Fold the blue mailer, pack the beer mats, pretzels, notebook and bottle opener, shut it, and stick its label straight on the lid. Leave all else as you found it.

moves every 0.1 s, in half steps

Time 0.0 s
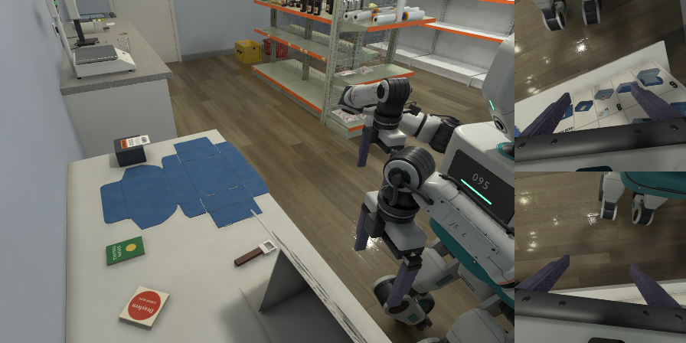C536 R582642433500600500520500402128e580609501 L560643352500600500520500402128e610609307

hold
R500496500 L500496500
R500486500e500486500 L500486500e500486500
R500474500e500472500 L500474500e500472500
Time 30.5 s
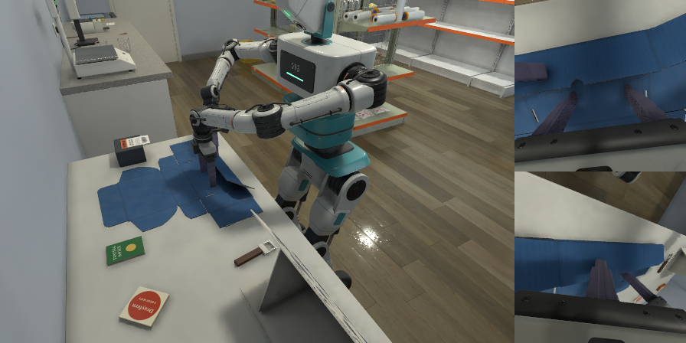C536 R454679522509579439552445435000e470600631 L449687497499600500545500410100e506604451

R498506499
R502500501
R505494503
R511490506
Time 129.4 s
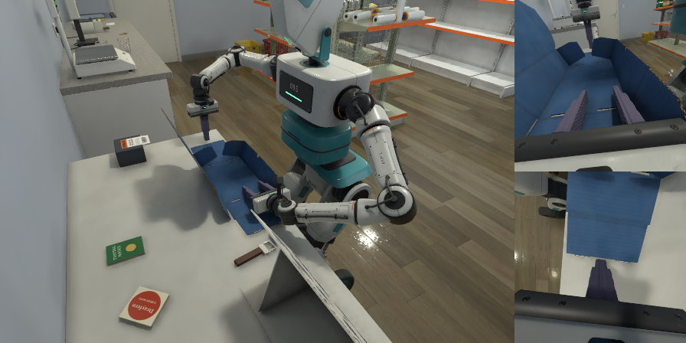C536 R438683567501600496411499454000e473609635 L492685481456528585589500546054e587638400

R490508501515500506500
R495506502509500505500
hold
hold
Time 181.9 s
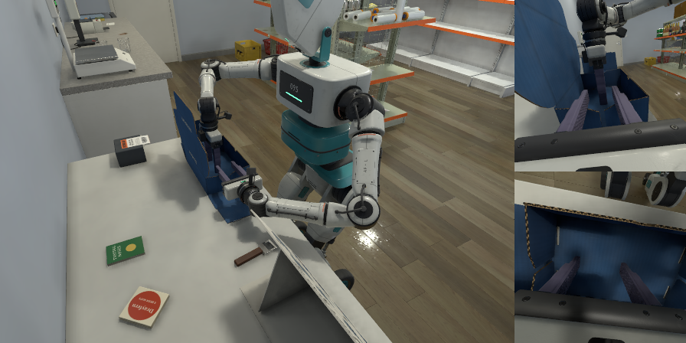C536 R452687518500600500547500412085e448612593 L468667488454507588589500546047e570652409

hold
hold
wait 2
L498502499500500500500
hold
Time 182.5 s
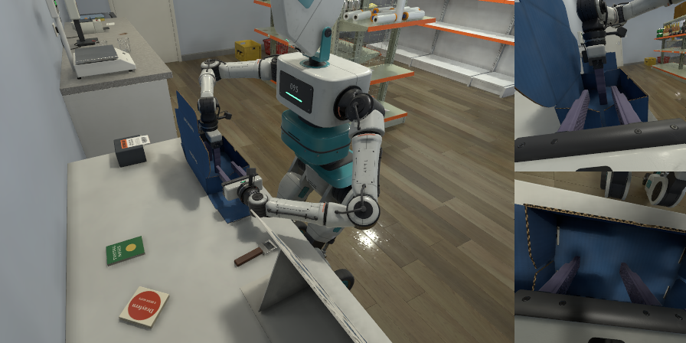C536 R452687518500600500547500412085e448612593 L468667488454507588589500546048e570653409

hold
hold
L498502499
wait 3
R500506504501498498477 L498502499500500500506
R499490506
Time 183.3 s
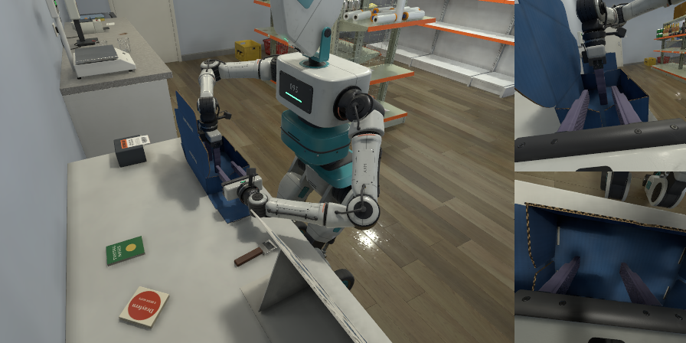C536 R452687519501600500547500412085e448612593 L467667488454506589589500546048e570653409

R496464507
R495442504 L500502500
R496432507
R494428511
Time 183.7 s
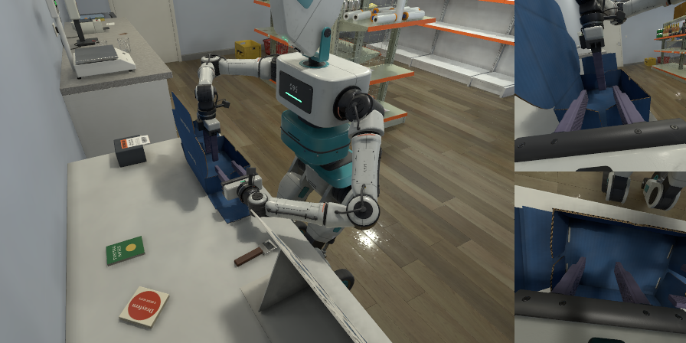C536 R451674520500600500548500412062e448607596 L467666488454506588589500546054e570653409

R492426514
R491428516
R489434521
R483440527
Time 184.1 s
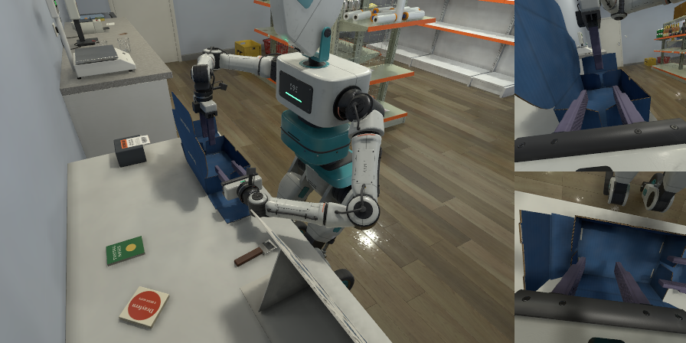C536 R449658525500600500548500412062e449601599 L467666488454506588589501546054e570653409

R478446536
R473450547
R469458554
R470468556e520488543
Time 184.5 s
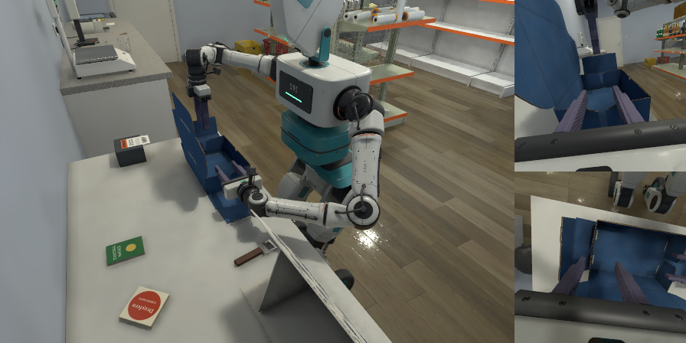C536 R442648535500600500548499412062e452598607 L467666488454506588589501546054e570653409

R470480561502502501500
R468490564
R464496567
R463500569
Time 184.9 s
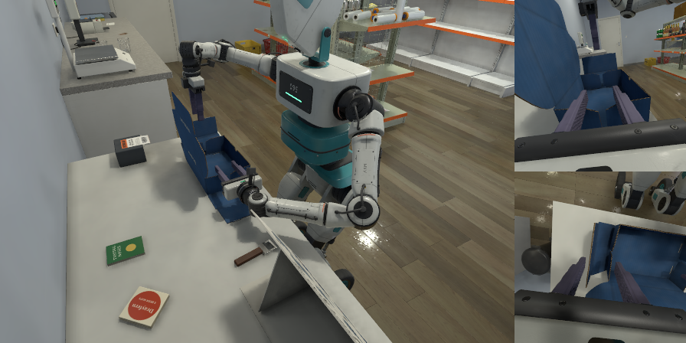C536 R435645550500600500547500412062e458598617 L467666488454506588589500546053e570653409

R462502566
R462506561
R469522558
R475540550
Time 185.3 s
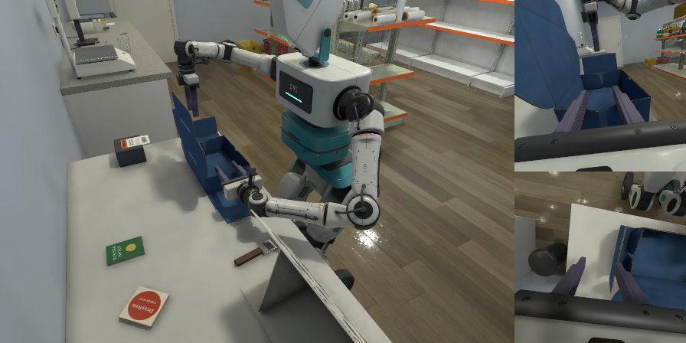C536 R428649564500600500547500412062e464601626 L467666488454506588589500546053e570653409

R487552529
R498554508
R500548500
R498536499501500498500
